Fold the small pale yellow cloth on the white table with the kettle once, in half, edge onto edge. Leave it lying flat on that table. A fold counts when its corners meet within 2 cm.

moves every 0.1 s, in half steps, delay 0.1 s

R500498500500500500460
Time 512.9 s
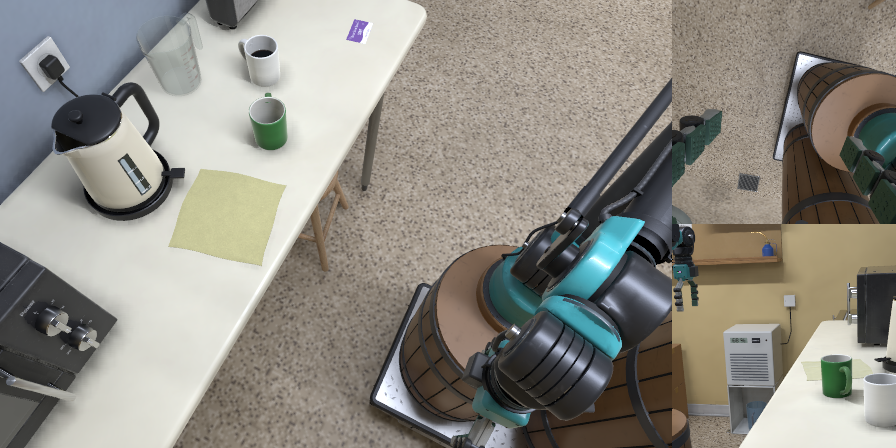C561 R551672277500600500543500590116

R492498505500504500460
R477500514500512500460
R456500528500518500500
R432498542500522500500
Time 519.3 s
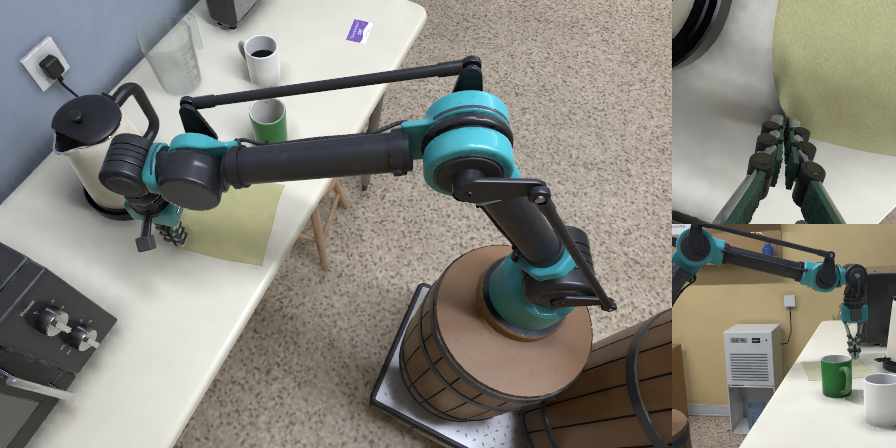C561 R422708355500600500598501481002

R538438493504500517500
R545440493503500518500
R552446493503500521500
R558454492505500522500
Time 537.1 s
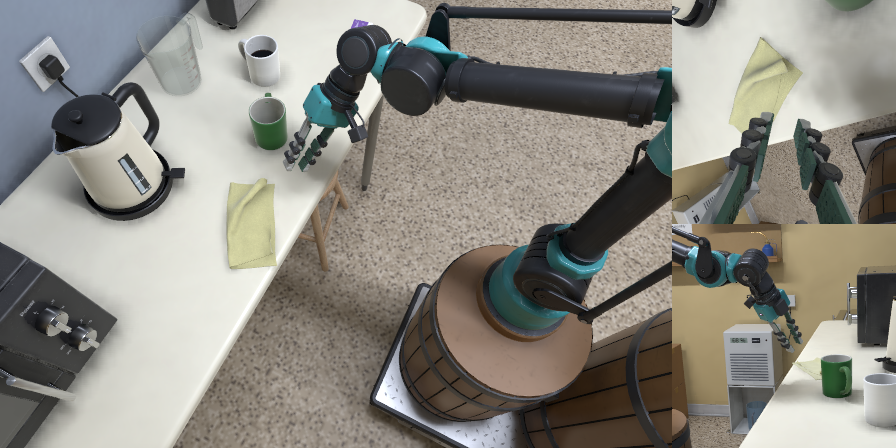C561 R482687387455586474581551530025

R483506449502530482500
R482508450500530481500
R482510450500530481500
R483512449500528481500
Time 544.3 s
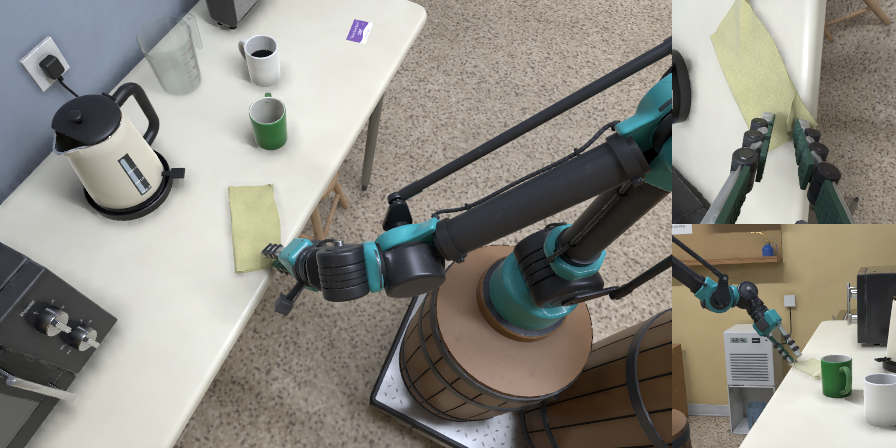C561 R472708345450576541560565452022

R524462485
R531458484
R544446483
R555438485
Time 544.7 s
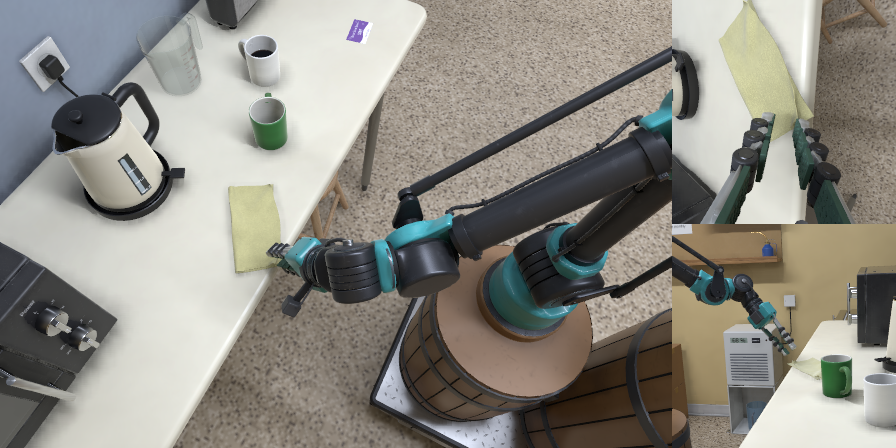C561 R476700343450576541560565452022

R557440489
R552448493
R540462497
R527474498
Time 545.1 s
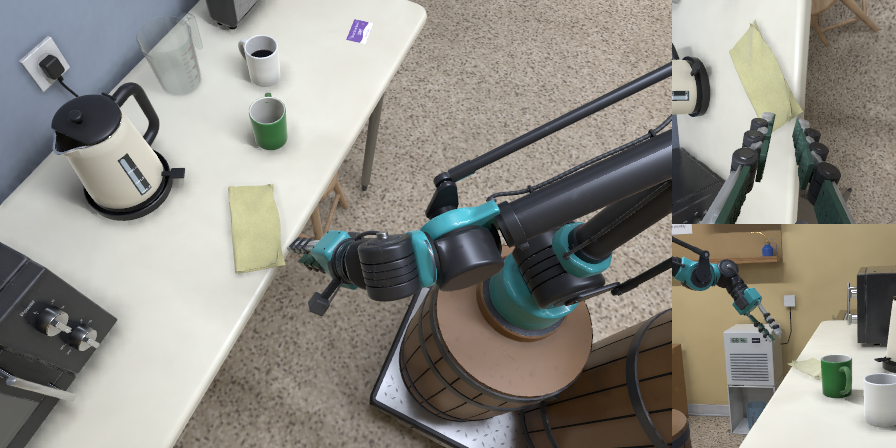C561 R488688340450576541560565452022

R513486499
hold
hold
hold
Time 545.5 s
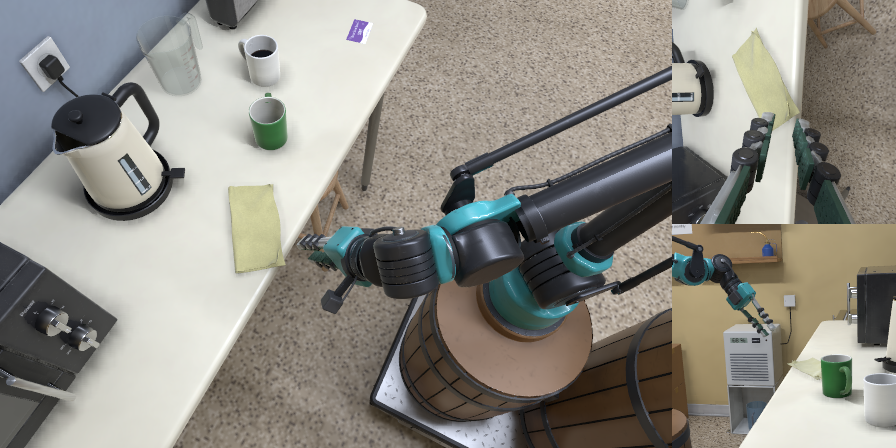C561 R491685340450576541560565452022

hold
R492502502497494493478
R481506504495486485500
R470510507493480481500
R464514508492478478500
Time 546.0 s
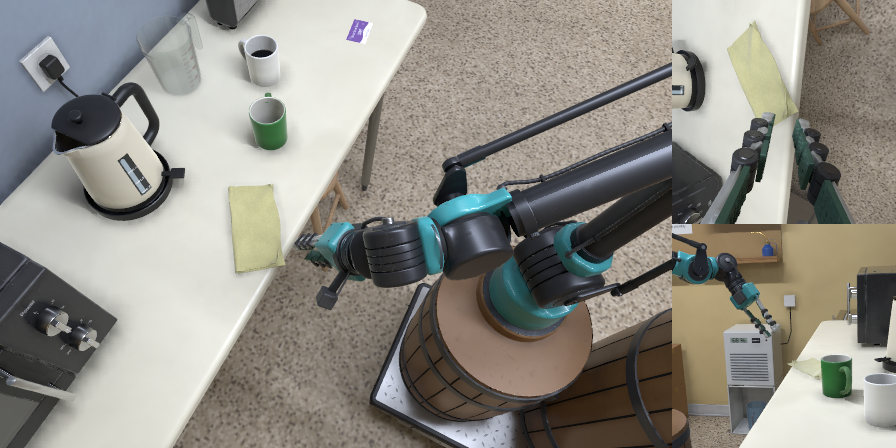C561 R488686340453581536567559455021

R461516508494476477500
R461516508494476477500
R461516508494476477500
R461518508492476476500
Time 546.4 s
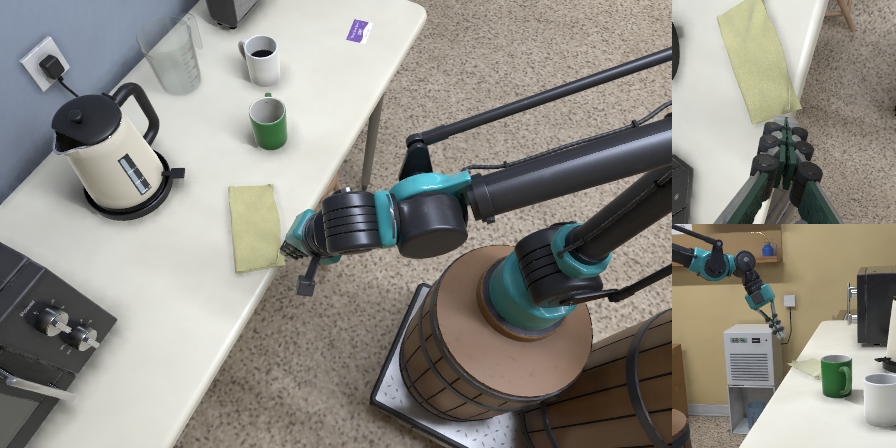C561 R480690342463590523583544466000

R463520509492476476500
R467524510494476477500
R470526509494476477500
R474528507494476477500
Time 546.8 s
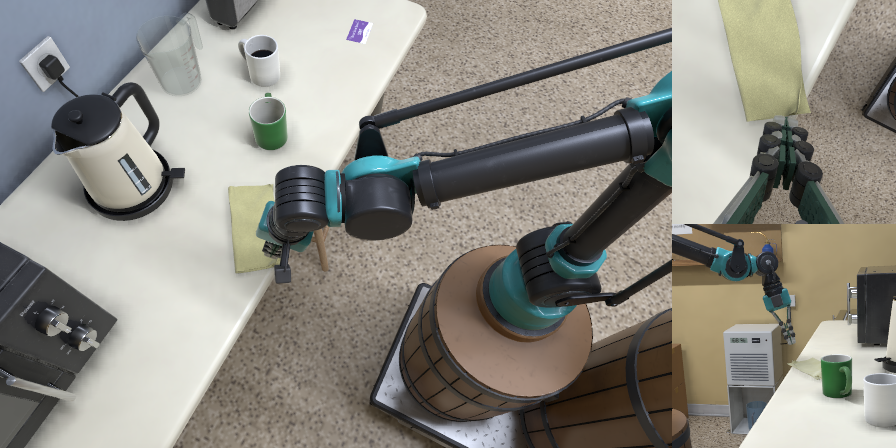C561 R472695344476596513595526481000

R477532506495476475500
R480536506495478475500
R486536503492478476500
R494534501492478476500
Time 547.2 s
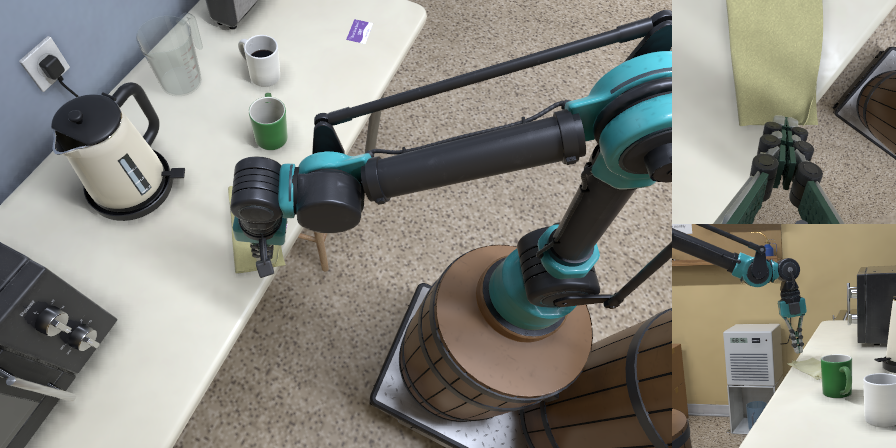C561 R467703345493600505600507497000

R497524501495482482500
R500516500496488488500
R502516501499494494500
R500520500
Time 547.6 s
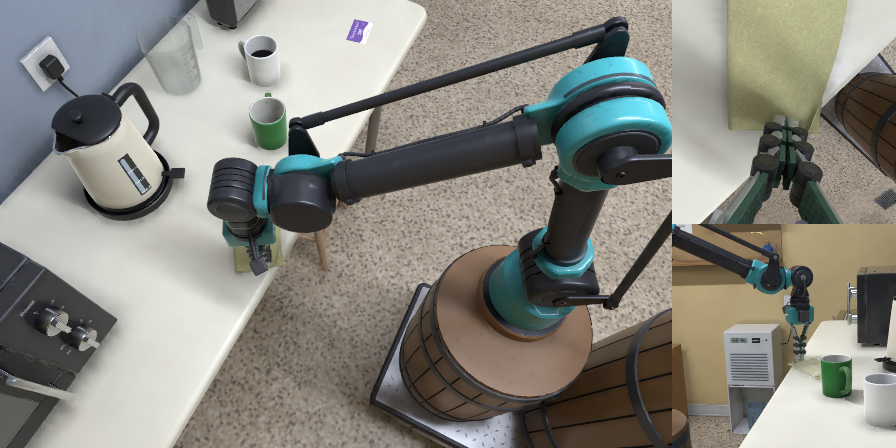C561 R466709346505600501599495509000

R500512500
R497504501
R493504503
R488504507500500500500
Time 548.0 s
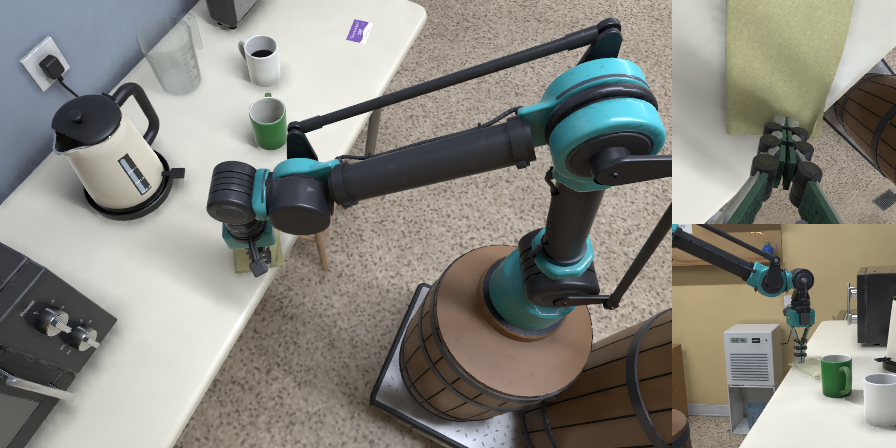C561 R465711346505600501599495509000

R485504509
R482504510
R483504508
R486504507
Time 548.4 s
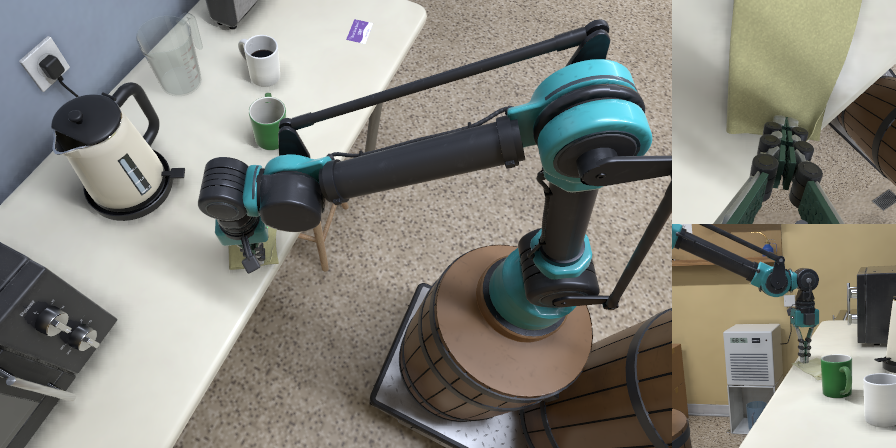C561 R462711347505600501599495510000

R488504507
R492504505
hold
R499504502
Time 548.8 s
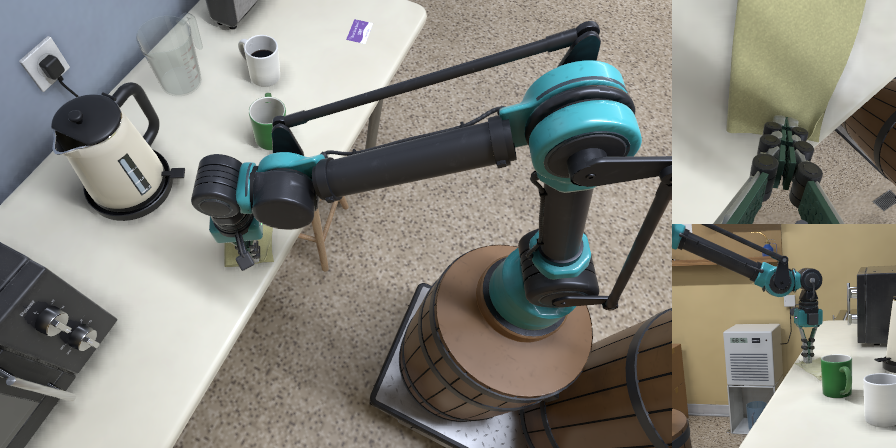C561 R460711348505600501599495510000

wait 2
R503504502500500500514
R508502503
R511500502
R510500499502500501521
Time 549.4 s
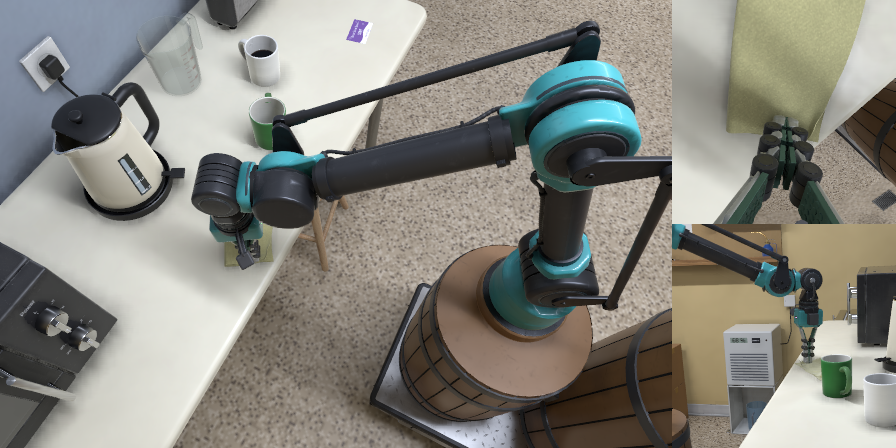C561 R460711349505600500599495510000

R509502501
R509502501501500498507
R509500501
R509500501502502501500
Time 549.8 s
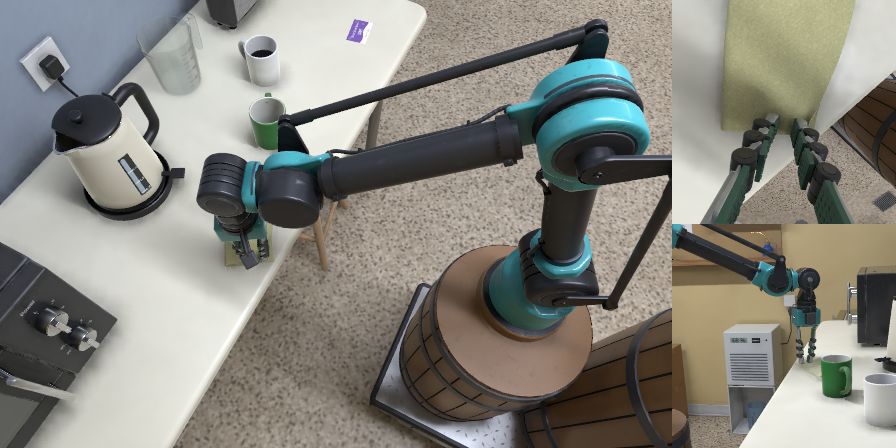C561 R462710349505600501599495510025

R509502501499502509500
R507502500499500513500
R504502500499500509500
R500502500500500504500
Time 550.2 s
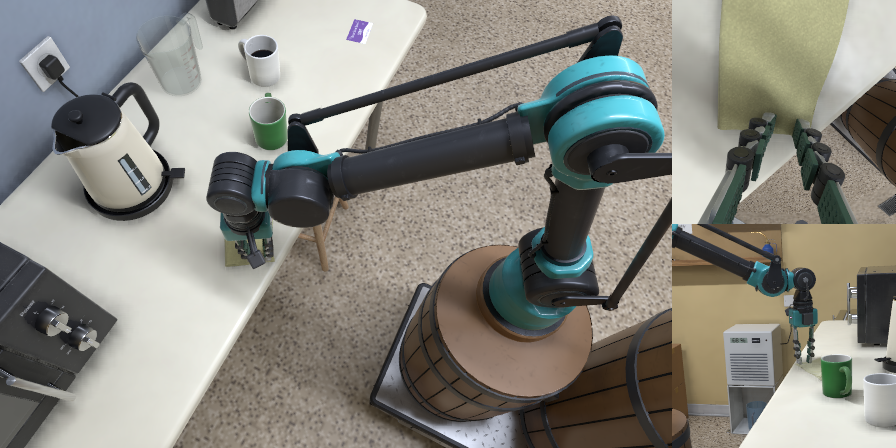C561 R463710349500600500600500510026

hold
hold
R501494498
R501482498
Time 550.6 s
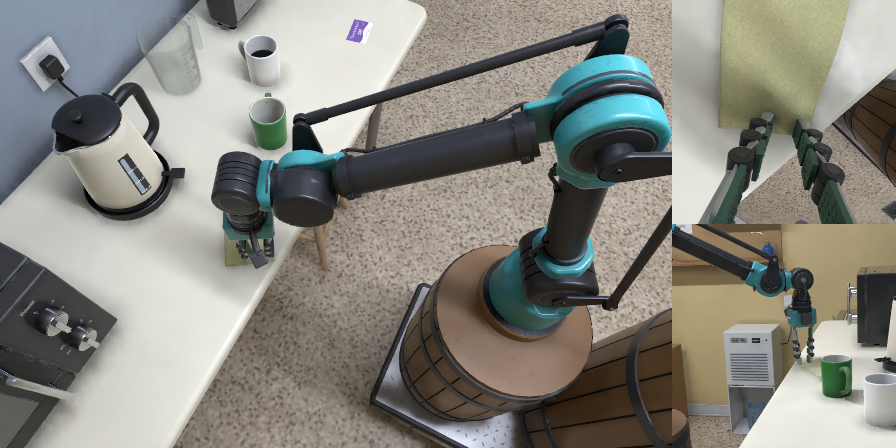C561 R463710349499600500600501510027

R504462498503500507500
R508442495505500510500
R521426485507500514500
R534422472510500518500
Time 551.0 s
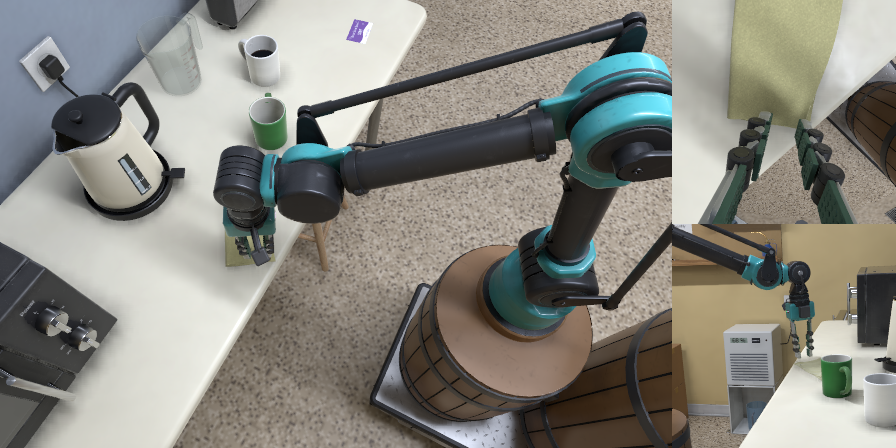C561 R464703348495600502599505510027

R549426460509500520500
R558436454509500520500
R561450453509500520500
R556462457507500519500
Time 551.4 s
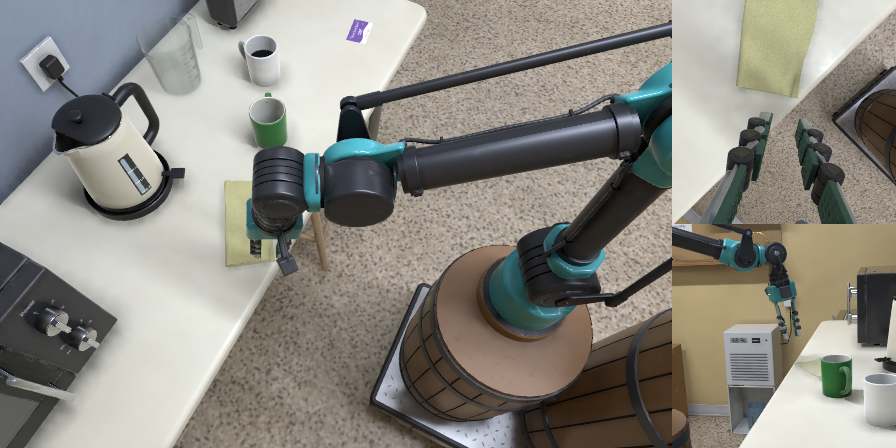C561 R473688341481598509598518511027

R542474468505500515500
R528484478503500509500
R515492488502500504500
hold
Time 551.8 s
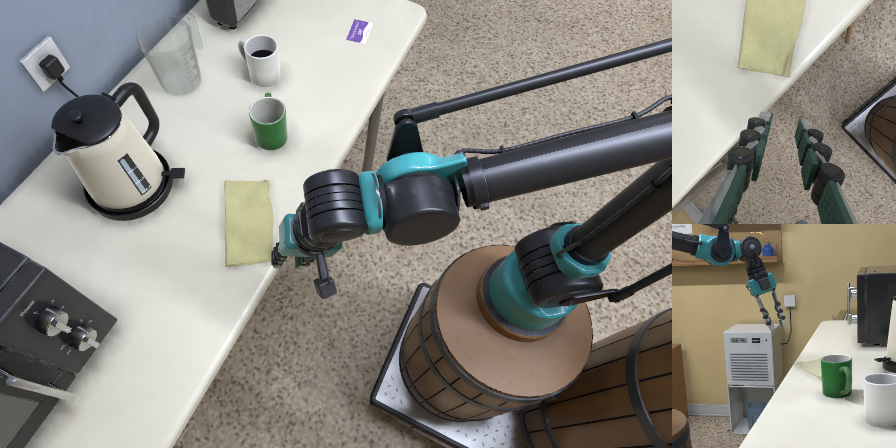C561 R482682333471595513595528512027

hold
R502498501
hold
hold
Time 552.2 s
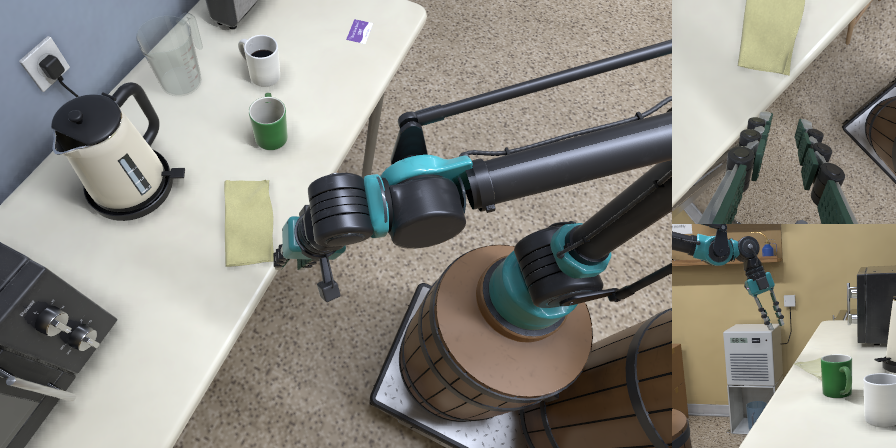C561 R483682333470595514595528512027

hold
hold
hold
hold
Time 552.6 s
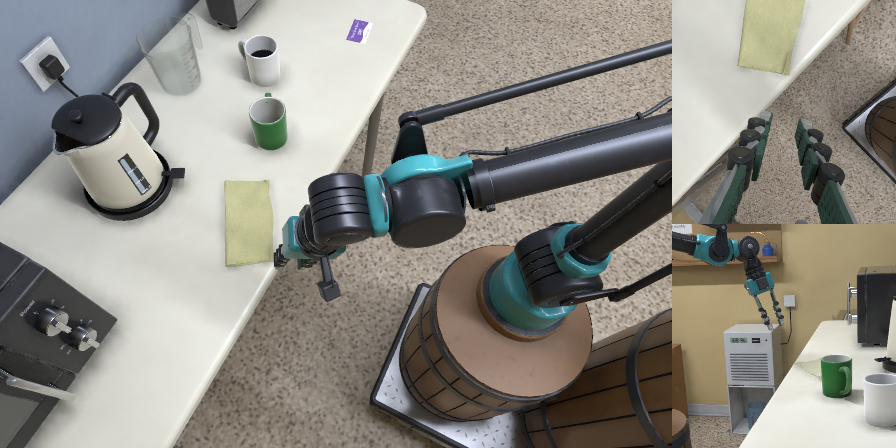C561 R483682333470595513595528512027

done
